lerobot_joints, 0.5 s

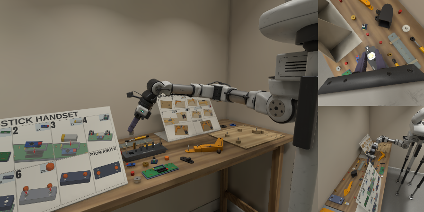R joints 12 93 -82 101 -99 67 25, 684 427 142, 21 50 -84, 92 -39 0, 24. Torso joints 617. Base. Camera -87 680 379, 87 -46 -17, -47 -88 -3
{"j1.pos": 12.1, "j2.pos": 92.8, "j3.pos": -81.8, "j4.pos": 101.3, "j5.pos": -98.8, "j6.pos": 67.1, "j7.pos": 24.6, "grip.pos": 22, "t1.pos": 617.3, "forward.pos": 0.0, "left.pos": 0.0, "turn_left.pos": 0.0}

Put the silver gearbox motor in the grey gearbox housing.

{"j1.pos": 10.7, "j2.pos": 91.1, "j3.pos": -82.4, "j4.pos": 99.0, "j5.pos": -97.4, "j6.pos": 65.7, "j7.pos": 18.1, "grip.pos": 0, "t1.pos": 617.6, "forward.pos": 0.0, "left.pos": 0.2, "turn_left.pos": 0.0}
